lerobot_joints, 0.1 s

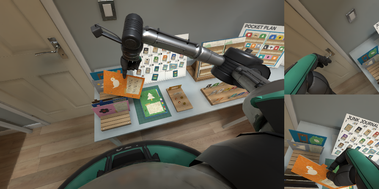R joints 68 35 -67 117 54 -97 97, 426 -26 241, -18 30 -94, 91 -32 -28, 0, tips 15 42 124, 16 54 125, 7 45 63, -10 43 56, -22 42 50. L joints 104 70 -57 115 86 -102 43, 407 274 507, 0 0 -100, -100 0 0, 96, tips 15 12 123, 21 -106 124, 4 -106 125, -13 -107 122, -28 -104 102. Torso joints 357. Base. Head -14 54. Camera 83 -18 577, 54 -14 -83, -25 -97 1
{"right_j1.pos": 67.9, "right_j2.pos": 34.5, "right_j3.pos": -66.5, "right_j4.pos": 116.7, "right_j5.pos": 54.1, "right_j6.pos": -97.4, "right_j7.pos": 96.6, "right_grip.pos": 0, "right_thumb_x.pos": 15.2, "right_thumb_y.pos": 41.8, "right_thumb_z.pos": 124.2, "right_index_x.pos": 16.3, "right_index_y.pos": 53.9, "right_index_z.pos": 125.3, "right_middle_x.pos": 6.7, "right_middle_y.pos": 44.7, "right_middle_z.pos": 63.0, "right_ring_x.pos": -10.5, "right_ring_y.pos": 43.3, "right_ring_z.pos": 55.6, "right_little_x.pos": -22.0, "right_little_y.pos": 41.8, "right_little_z.pos": 50.5, "left_j1.pos": 103.9, "left_j2.pos": 69.7, "left_j3.pos": -57.4, "left_j4.pos": 115.4, "left_j5.pos": 86.3, "left_j6.pos": -101.9, "left_j7.pos": 42.9, "left_grip.pos": 100, "left_thumb_x.pos": 15.1, "left_thumb_y.pos": 12.0, "left_thumb_z.pos": 123.1, "left_index_x.pos": 21.1, "left_index_y.pos": -105.7, "left_index_z.pos": 124.2, "left_middle_x.pos": 4.0, "left_middle_y.pos": -106.2, "left_middle_z.pos": 125.3, "left_ring_x.pos": -12.5, "left_ring_y.pos": -106.9, "left_ring_z.pos": 121.5, "left_little_x.pos": -28.1, "left_little_y.pos": -104.4, "left_little_z.pos": 102.2, "t1.pos": 357.0, "forward.pos": 0.0, "left.pos": 0.0, "turn_left.pos": 0.0, "pan.pos": -14.2, "tilt.pos": 54.3}

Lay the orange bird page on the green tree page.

{"right_j1.pos": 64.7, "right_j2.pos": 41.4, "right_j3.pos": -63.0, "right_j4.pos": 117.5, "right_j5.pos": 60.3, "right_j6.pos": -94.3, "right_j7.pos": 98.8, "right_grip.pos": 0, "right_thumb_x.pos": 16.2, "right_thumb_y.pos": 49.0, "right_thumb_z.pos": 121.1, "right_index_x.pos": 17.3, "right_index_y.pos": 46.7, "right_index_z.pos": 122.8, "right_middle_x.pos": 6.7, "right_middle_y.pos": 44.6, "right_middle_z.pos": 62.8, "right_ring_x.pos": -10.7, "right_ring_y.pos": 43.7, "right_ring_z.pos": 55.4, "right_little_x.pos": -21.6, "right_little_y.pos": 41.8, "right_little_z.pos": 50.5, "left_j1.pos": 104.0, "left_j2.pos": 69.6, "left_j3.pos": -57.3, "left_j4.pos": 115.4, "left_j5.pos": 86.3, "left_j6.pos": -102.0, "left_j7.pos": 42.9, "left_grip.pos": 100, "left_thumb_x.pos": 15.1, "left_thumb_y.pos": 12.0, "left_thumb_z.pos": 123.1, "left_index_x.pos": 21.1, "left_index_y.pos": -105.7, "left_index_z.pos": 124.2, "left_middle_x.pos": 4.0, "left_middle_y.pos": -106.2, "left_middle_z.pos": 125.3, "left_ring_x.pos": -12.5, "left_ring_y.pos": -106.9, "left_ring_z.pos": 121.5, "left_little_x.pos": -28.1, "left_little_y.pos": -104.4, "left_little_z.pos": 102.2, "t1.pos": 356.5, "forward.pos": -0.1, "left.pos": -0.1, "turn_left.pos": 0.0, "pan.pos": -14.2, "tilt.pos": 54.3}
